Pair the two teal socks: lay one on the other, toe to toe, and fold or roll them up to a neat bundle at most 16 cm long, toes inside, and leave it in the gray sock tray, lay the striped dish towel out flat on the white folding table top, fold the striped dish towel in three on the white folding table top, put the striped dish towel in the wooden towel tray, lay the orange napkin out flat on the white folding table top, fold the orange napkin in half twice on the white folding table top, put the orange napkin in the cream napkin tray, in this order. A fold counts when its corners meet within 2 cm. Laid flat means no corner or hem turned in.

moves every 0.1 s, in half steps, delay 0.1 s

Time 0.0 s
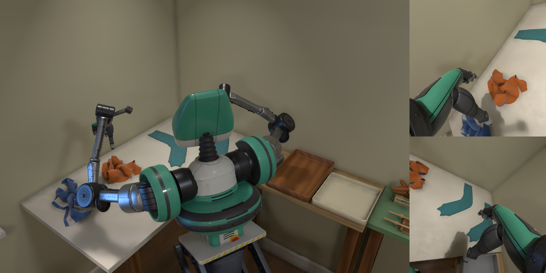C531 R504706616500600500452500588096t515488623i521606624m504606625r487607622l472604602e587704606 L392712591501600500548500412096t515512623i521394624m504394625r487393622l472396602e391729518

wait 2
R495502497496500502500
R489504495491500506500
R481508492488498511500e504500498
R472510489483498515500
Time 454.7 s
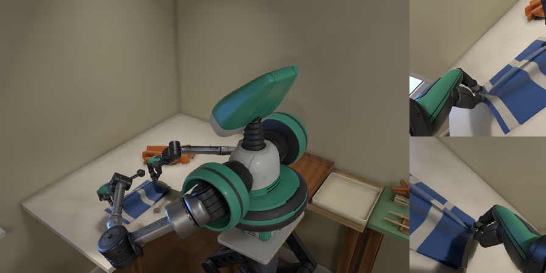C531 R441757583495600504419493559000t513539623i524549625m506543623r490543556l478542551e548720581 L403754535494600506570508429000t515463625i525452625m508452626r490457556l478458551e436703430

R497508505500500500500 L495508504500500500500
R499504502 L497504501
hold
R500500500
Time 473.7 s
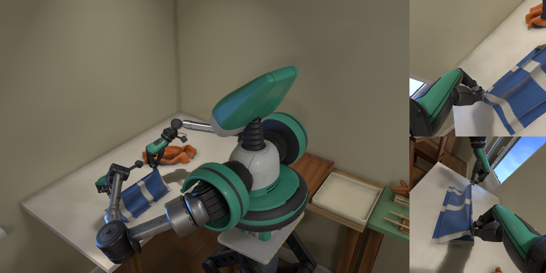C531 R442744586487599491417484447000t514542625i525553627m505547626r490543556l478542551e550706592 L404743536496600506569507428000t515461626i524450625m508450627r490457556l478458551e435699431

R518482488e520490510 L516474486501500503500
R519482489 L515474484502500501500
R519482489 L517476485503500502500
R520482487 L518478483
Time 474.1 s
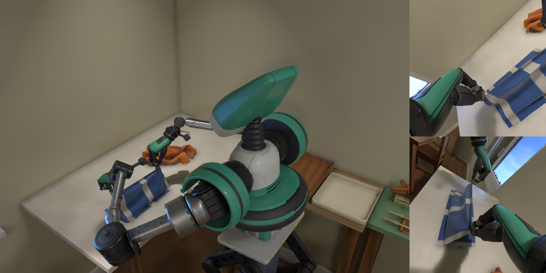C531 R446740583487599491417484447000t514542625i525553627m505547626r490543556l478542551e554704594 L408738534494600507569509429000t515461626i524450625m508450627r490457556l478458551e435697427

R520480487 L519478481502500501500
R520482487 L520480480503500502500
R521484485 L522482481502500504500
R524486485 L522484481502500504500
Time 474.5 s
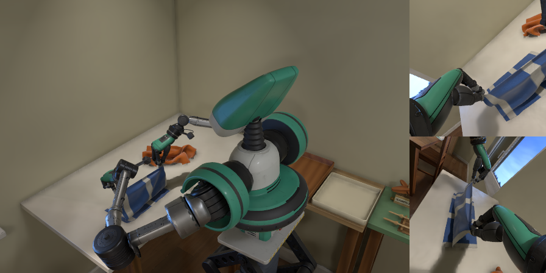C531 R450736580487599491417484447000t514542625i525553627m505547626r490543556l478542551e558704595 L412733530492599510569512429000t515461626i524450625m508451627r490457556l478458551e436696422

R524490485 L522486481
R524492485 L523490479502500501500
R524492482 L524492477502500501500
R523494484 L521492478501500503500
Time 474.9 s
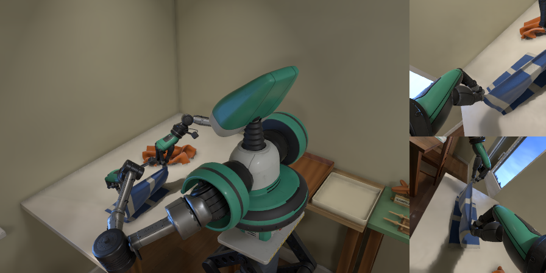C531 R454734576487599491417484447000t514543625i525553627m505547626r490543556l478542551e562703596 L417731527490599511569515429000t515461626i524450625m508451627r490457556l478458551e436695419

R521496485 L519494481501500503500
R518498490 L517498485502500501500
R513500492 L512500489
L504498493
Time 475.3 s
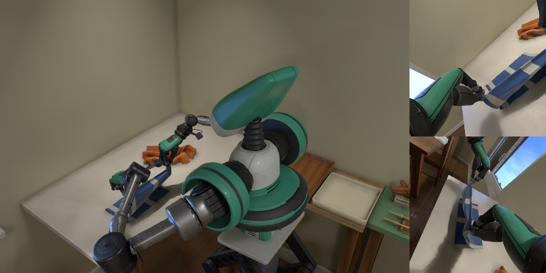C531 R458733573487599491417484447000t514543625i525553627m505547626r490543556l478542551e566703597 L421730523489599513569517430000t515461626i524450625m508451627r490457556l478458551e438694414

hold
hold
hold
R503500502
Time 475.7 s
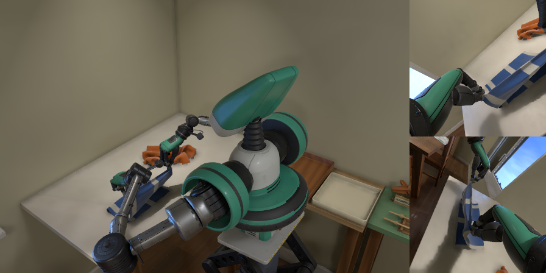C531 R459733572487599491417484447000t514543625i525553627m505547626r490543556l478542551e567703597 L422730522489599513569517430000t515461626i524450625m508451627r490457556l478458551e438693414

hold
hold
L498500499
hold
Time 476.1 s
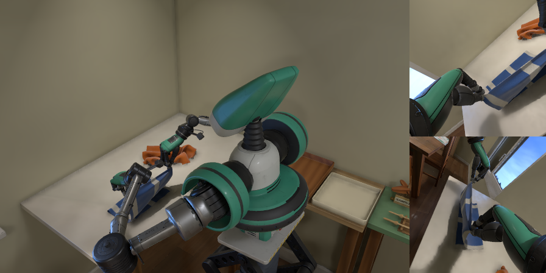C531 R459733572487599491417484447000t514543625i525553627m505547626r490543556l478542551e567703597 L422730522489599513569517430000t515461626i524450625m508451627r490457556l478458551e438693414

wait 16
R493498507 L491498506e496494507
R482494512 L481496514
R475490517 L471494522
R470488521 L466492526501502503500
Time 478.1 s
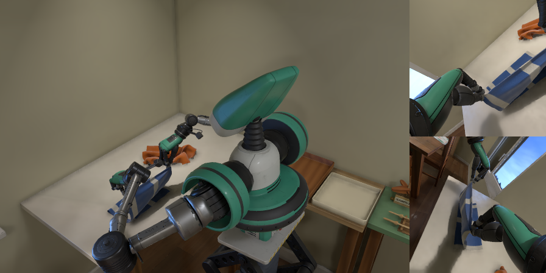C531 R458732574487599491417484447000t514543625i525553627m505547626r490543556l478542551e565703596 L421729524489599513569517430000t515461626i524450625m508451627r490457556l478458551e437693415

R468484524 L465488528
R469482523 L468486527
R470480521 L469482525
R471478522503500499500 L470480524
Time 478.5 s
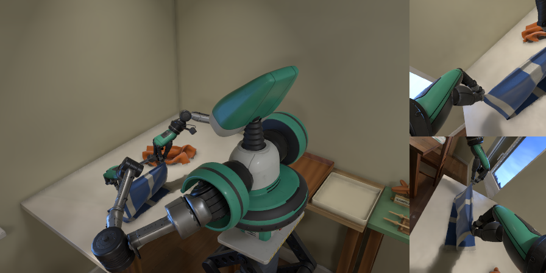C531 R451729578487599491417484447000t514542625i525553626m505547626r490543556l478542551e558702596 L414727529488598513568518429000t515461626i524450625m508450627r490457556l478458551e435694421

R471474522 L470476524
R471474522 L471474522
R473472523 L473470520
R476470523 L473468520
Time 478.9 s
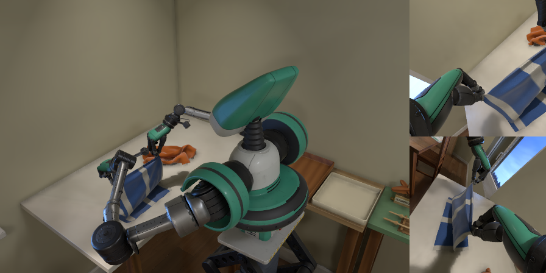C531 R444724583488599492417485447000t514542625i525552626m505547626r490543556l478542551e550699595 L407723535488598513568518429000t515461626i524450625m508451627r490457556l478458551e434694427

R474470521 L473468520
R474470521 L473472520
R473470523 L473472520
R473470523 L473472520
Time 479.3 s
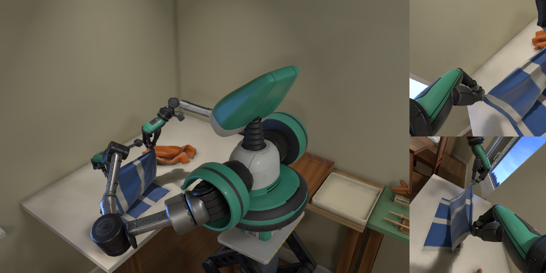C531 R439718588488599492417485447000t514542625i525552626m505547626r490543556l478542551e543695594 L401716539488598513568518429000t515461626i524450625m508451627r490457556l478458551e432692433

R474472521 L473472520
R474474521 L473472520
R474474521 L473474520e493482526
R473474520e468468491 L473474520
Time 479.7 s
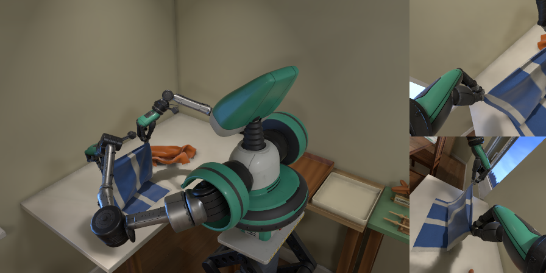C531 R433712592488599492417485447000t514542625i525553626m505547626r490543556l478542551e535690592 L395710544488598513568517429000t515461626i524450625m508451627r490457556l478458551e431690439

R474478521 L474478519
R477480521 L476478518
R481484514 L481484514
R486488510 L486490510
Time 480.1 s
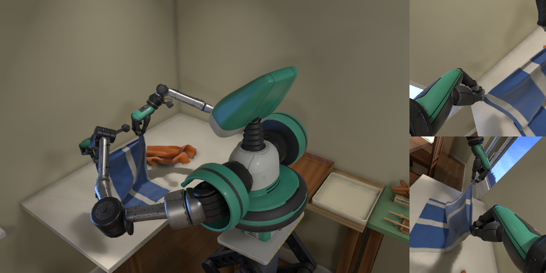C531 R427707597488599492417485447000t514542625i525552626m505547626r490543556l478542551e527683589 L389706548488598513568517429000t515461626i524450625m508451627r490457556l478458551e430687445

L492494505
hold
hold
hold
